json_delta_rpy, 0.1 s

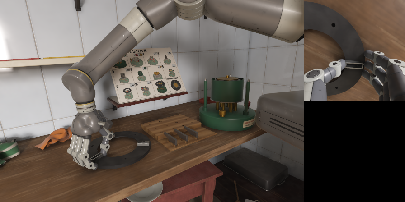R 330 628 24, 3 -2 -100, -74 67 -4, 47, tips 0 -34 175, 30 33 177, 0 37 178, -30 33 177. Base. Camera -228 487 355, 96 -12 -25, -14 -99 -6

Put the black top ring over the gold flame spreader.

{"arm": {"position": {"x": 0.5, "y": -0.2, "z": 1.7}, "grip": 0.21}}
